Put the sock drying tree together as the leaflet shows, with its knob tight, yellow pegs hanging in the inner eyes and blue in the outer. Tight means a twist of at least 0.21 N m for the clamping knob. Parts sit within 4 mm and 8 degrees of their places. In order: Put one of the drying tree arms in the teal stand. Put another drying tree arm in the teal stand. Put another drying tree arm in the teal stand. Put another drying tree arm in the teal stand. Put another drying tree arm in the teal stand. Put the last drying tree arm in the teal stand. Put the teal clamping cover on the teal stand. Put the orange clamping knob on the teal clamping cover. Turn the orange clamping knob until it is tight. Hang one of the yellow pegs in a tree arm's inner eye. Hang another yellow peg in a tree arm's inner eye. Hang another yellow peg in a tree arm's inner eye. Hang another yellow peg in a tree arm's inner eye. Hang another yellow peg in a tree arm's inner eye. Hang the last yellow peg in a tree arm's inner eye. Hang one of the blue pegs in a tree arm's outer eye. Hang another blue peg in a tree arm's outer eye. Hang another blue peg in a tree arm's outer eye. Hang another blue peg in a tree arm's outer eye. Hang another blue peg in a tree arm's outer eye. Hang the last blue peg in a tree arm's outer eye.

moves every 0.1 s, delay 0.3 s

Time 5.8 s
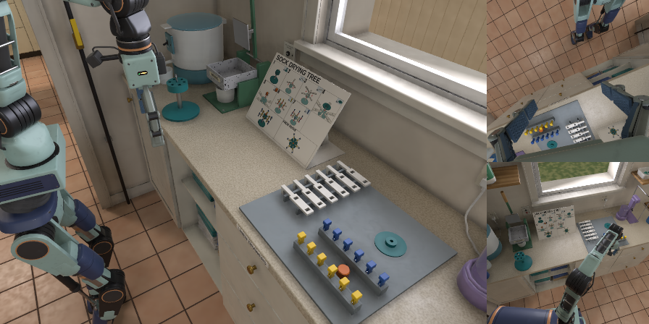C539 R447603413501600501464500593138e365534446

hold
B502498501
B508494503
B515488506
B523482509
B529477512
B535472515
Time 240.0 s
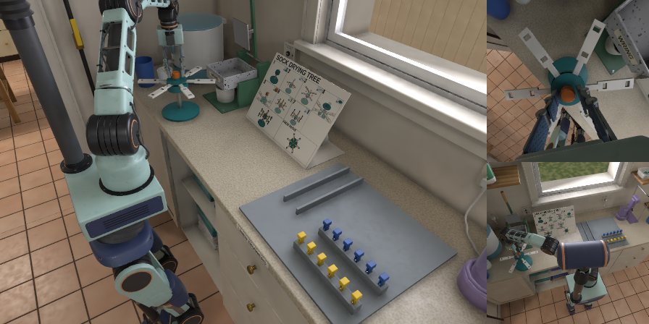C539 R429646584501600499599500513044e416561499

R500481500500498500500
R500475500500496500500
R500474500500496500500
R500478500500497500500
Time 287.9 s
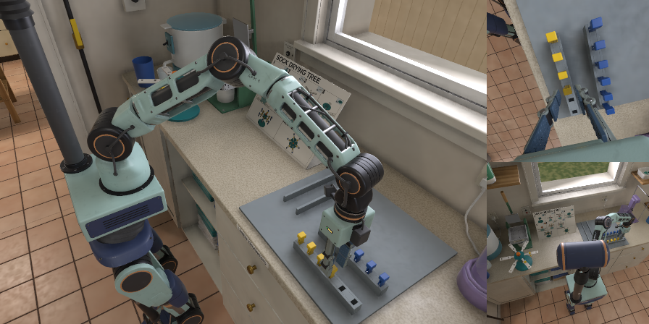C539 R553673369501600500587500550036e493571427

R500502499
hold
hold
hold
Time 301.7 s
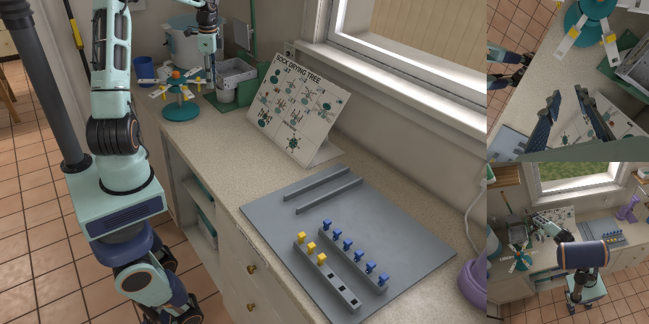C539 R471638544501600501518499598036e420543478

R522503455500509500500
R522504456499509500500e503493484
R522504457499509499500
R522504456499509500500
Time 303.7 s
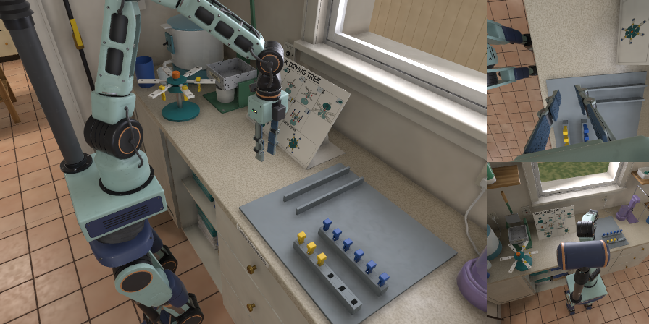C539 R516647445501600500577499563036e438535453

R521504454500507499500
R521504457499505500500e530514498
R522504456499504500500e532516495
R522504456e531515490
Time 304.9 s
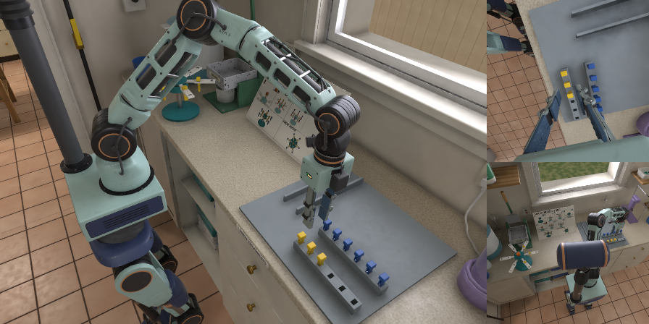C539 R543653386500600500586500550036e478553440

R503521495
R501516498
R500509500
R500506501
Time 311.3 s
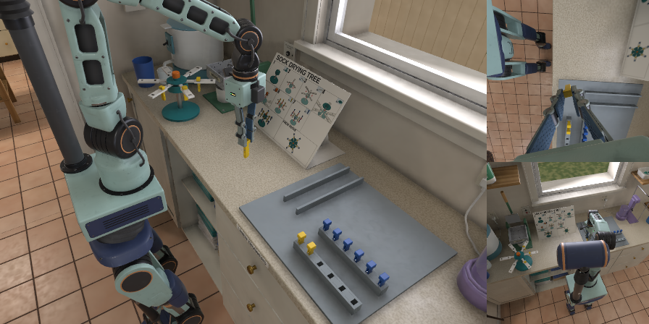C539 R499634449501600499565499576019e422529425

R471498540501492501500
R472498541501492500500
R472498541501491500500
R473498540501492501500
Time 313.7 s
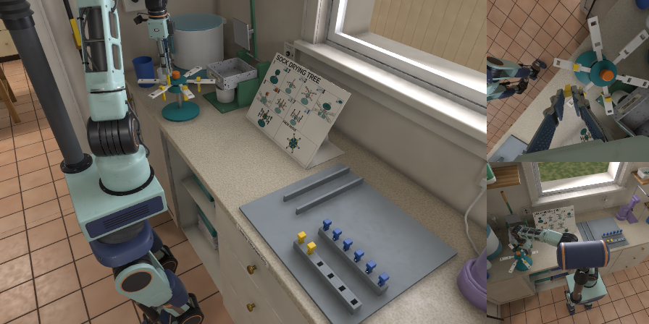C539 R426629557501600500505500600019e412540473

R477499532
R480501528
R485507521
R489513515
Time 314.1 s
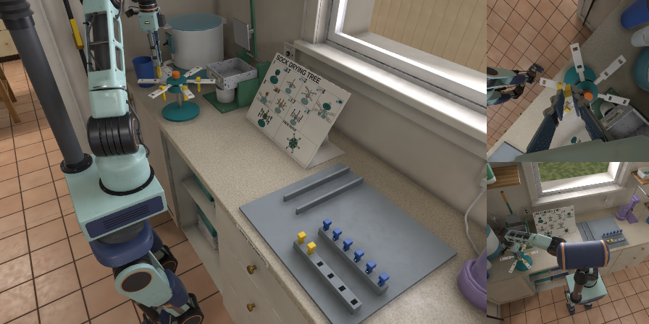C539 R414628574501600500504500600019e409550487

R493514509
R497511504
R500507501
R500505500
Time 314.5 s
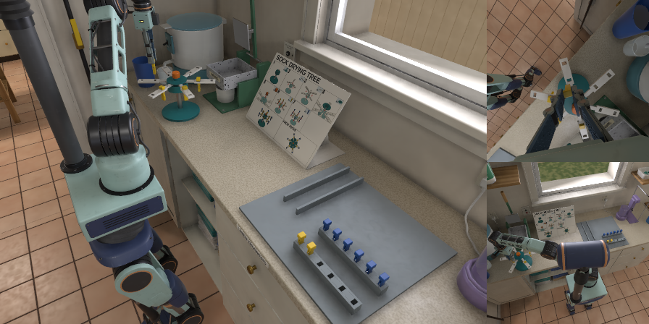C539 R408631584501600500504500600019e407559496

R500503500
hold
hold
hold
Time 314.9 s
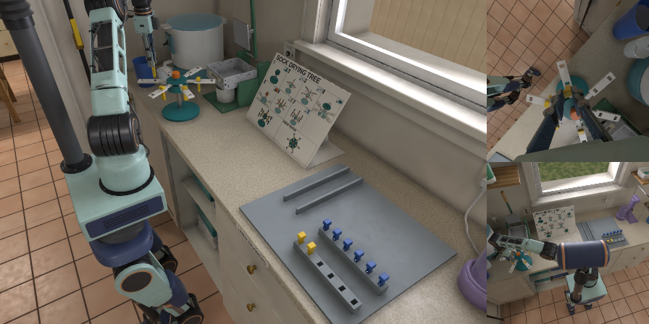C539 R407634585500600501504499600019e406560497

R500501500
hold
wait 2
R500503499
R499505499500499500500
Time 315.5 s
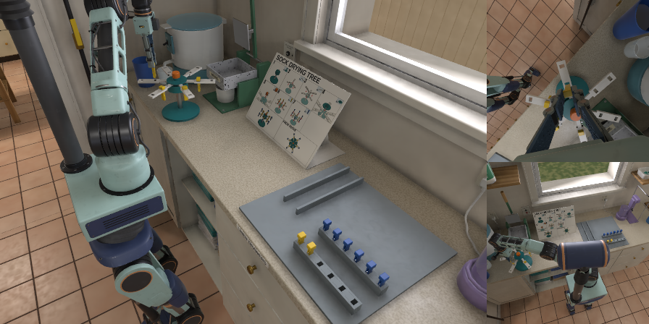C539 R407635585501600501504499600019e406560497

R499505499
R500504500
R500503500
R500502500
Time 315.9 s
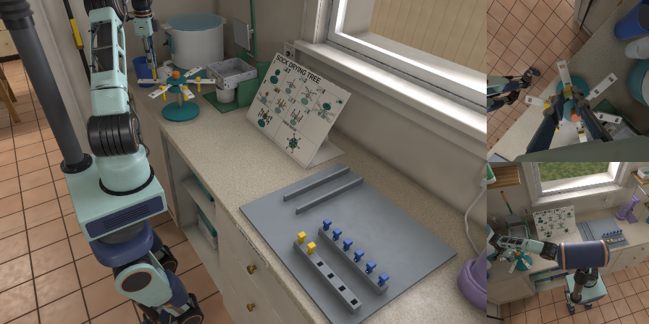C539 R407636585501600501503499600019e406560497

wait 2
R500501500
R500502500
R500503500
R500504500
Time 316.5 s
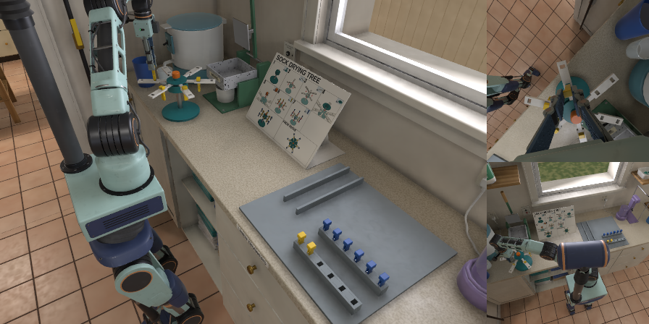C539 R406637585501600501503499600019e406560497

R500504500
R500503500
R500502500
hold
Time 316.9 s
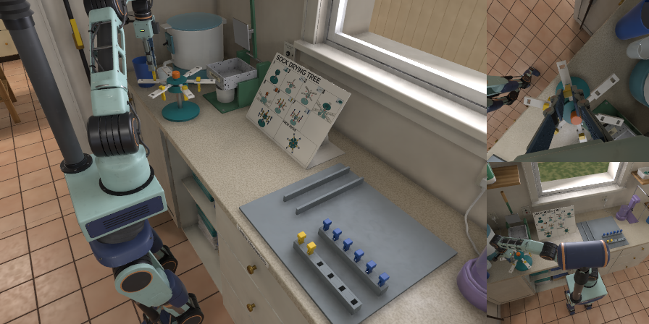C539 R407639585501600501503499600019e406560497

hold
hold
R500503500
R499507500
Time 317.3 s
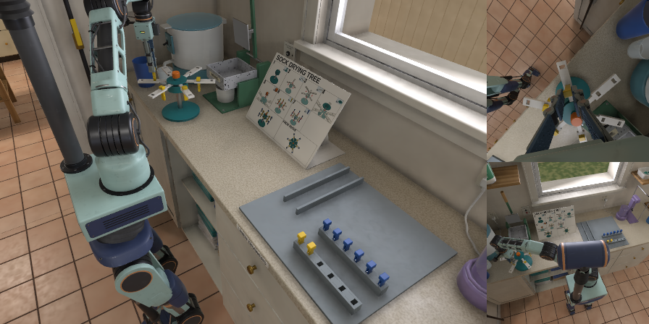C539 R406640585501600501503499600019e406561497

R499511500
R500512500
R501512499
R500511499
R500510500
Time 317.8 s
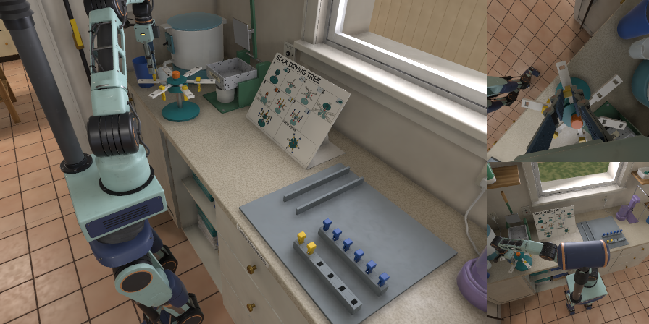C539 R406642585501600501503499600019e406561498

R500509500
R500507500
R500505500
R500503501
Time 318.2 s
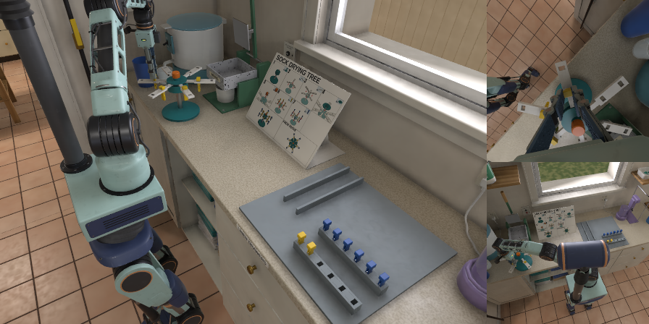C539 R406647584500600501503499600019e406562498

R500502500
hold
R500500500
hold
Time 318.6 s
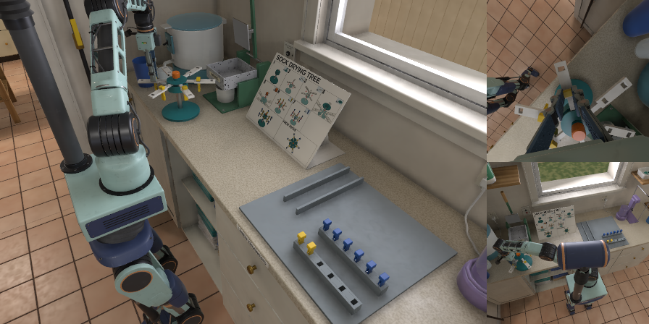C539 R406650585501600501503499600019e406562499

hold
R500500500500500500517
hold
hold
hold
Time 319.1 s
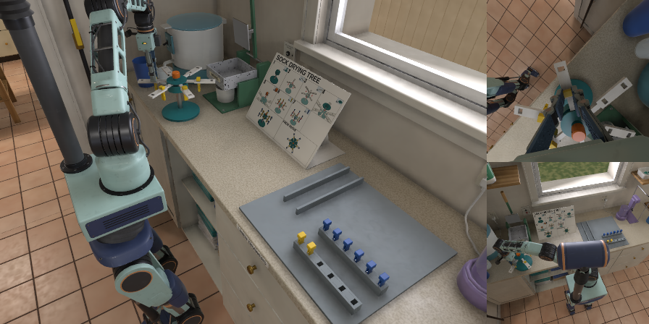C539 R406650585501600501503499600019e406562499

hold
hold
hold
hold
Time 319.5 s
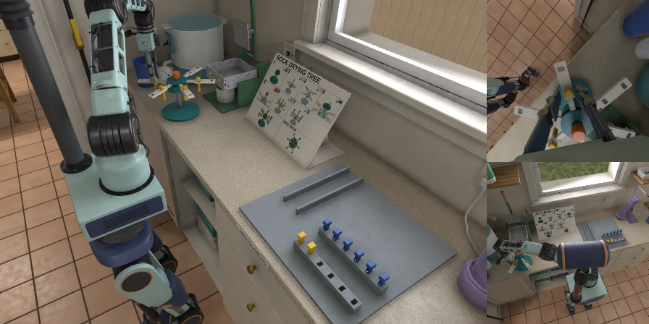C539 R406650585501600501503499600036e405562499

R500492500
R500484500
R501477499
R503474496
R510474486
R517479476
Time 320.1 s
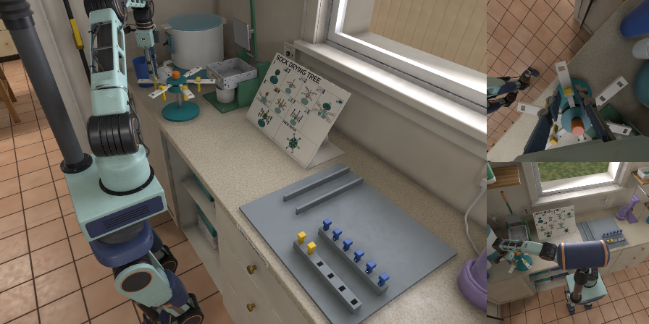C539 R406645584501600501503499600036e406561498

R523489467499502500500
R526499463499504500500
R528504461499505500500e505476469
R529504460500506499500
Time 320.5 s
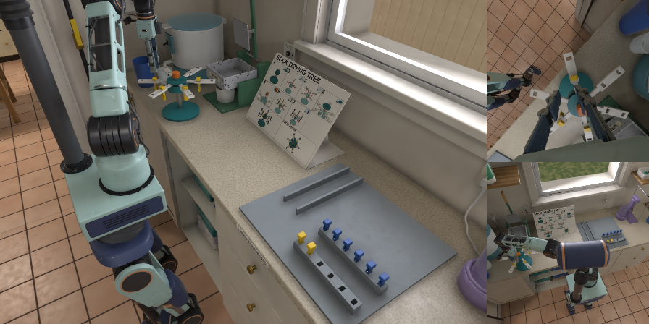C539 R412635577501600501503499600036e408554491

R527503461500506499500
R528503461499506500500
R529503461499507500500
R529503461499507500500
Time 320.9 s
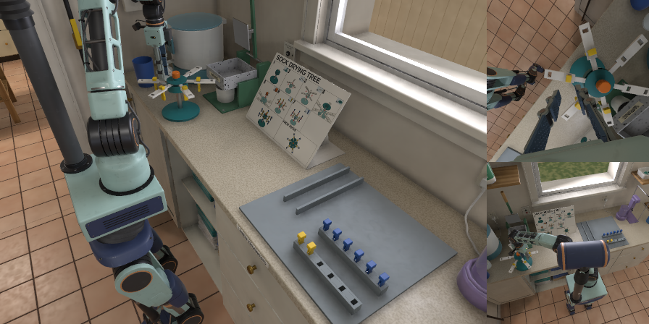C539 R424637559501600501512499599036e410543478

R527502461499507500500
R527503461499508500500
R527504461499508500500
R527504461499508499500
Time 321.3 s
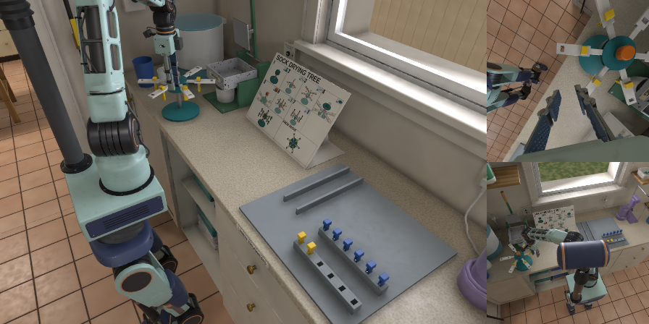C539 R436638542501600501522499598036e415536465

R527504462499508499500
R527504462499508500500
R528503461499509500500
R528503461499509500500
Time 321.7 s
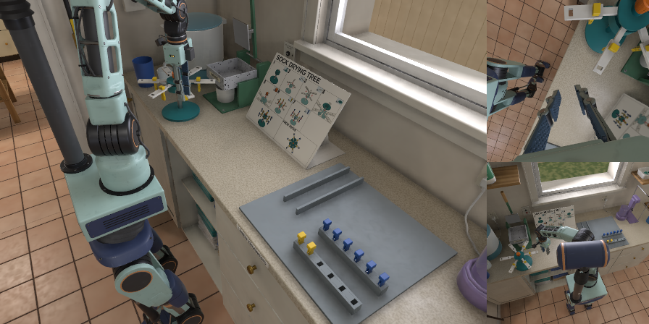C539 R448640524501600501534499594036e418532452

R527503461499509500500
R528503461499509499500
R527503461500509499500
R528503461500509500500
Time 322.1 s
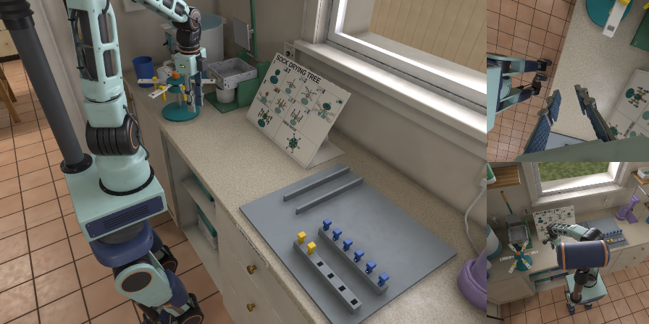C539 R460642507501600500546500589036e421530442

R528503461499509500500
R529504461499509499500
R527504461499508499500
R527503461499508500500
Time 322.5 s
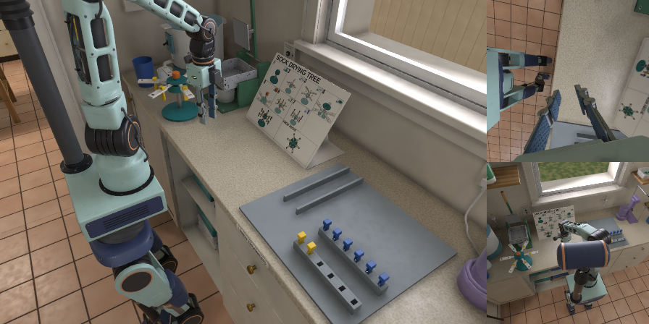C539 R472643489501600501558499582036e422529433

R528503461499508500500
R528504461499509499500
R528504461499508499500
R528504461499508499500
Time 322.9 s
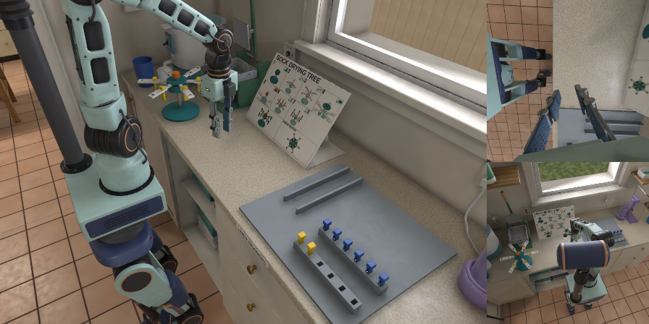C539 R482644474501600500567499575036e422529429

R528504462499508500500
R529504461499507500500
R528504461499507499500e515504524
R527503461499507499500
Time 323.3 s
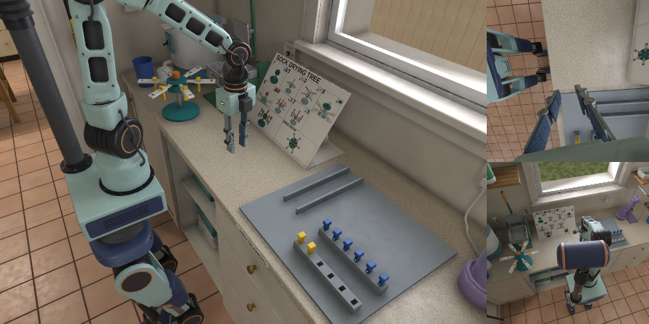C539 R495646454501600500577499564036e424529431

R528503462499506499500
R528504460500506499500
R528505461500505499500
R527504461499504500500
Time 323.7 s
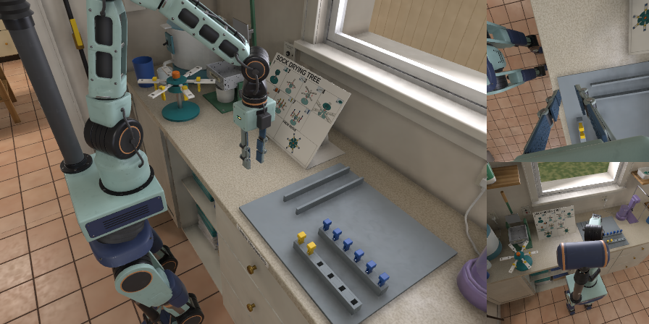C539 R507648437500600499583500556036e432531441

R528504462499502500500
R529503461499501499500
R529504460
R527504460
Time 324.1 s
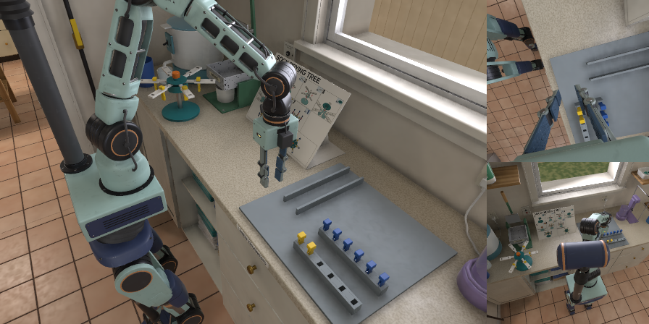C539 R519649420500600500586500550036e446536448

R527504461
R527505462
R524512466
R520519471
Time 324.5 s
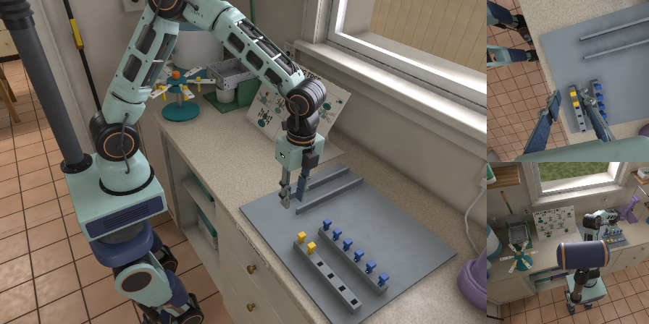C539 R532651402500600499587500550036e463543446

R514524480
R509525489
R504521496
R501515499
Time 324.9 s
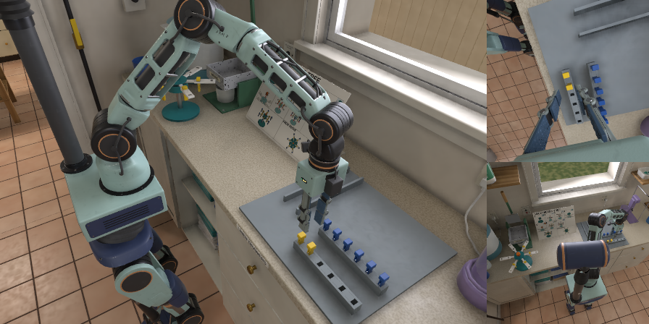C539 R541657388500600499587500550036e477552439

R500508500e504504503
R499505500
hold
R500501500
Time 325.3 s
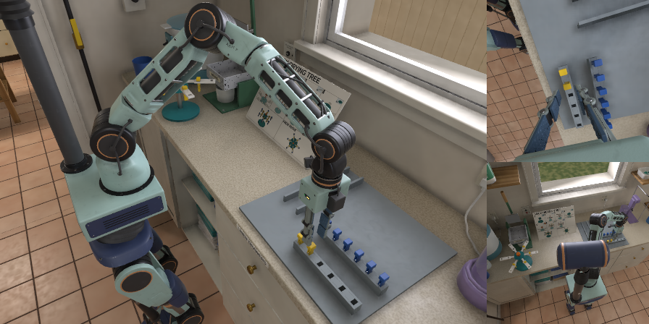C539 R543666386501600499587500550036e482557437

hold
hold
hold
R500504500
R500508501
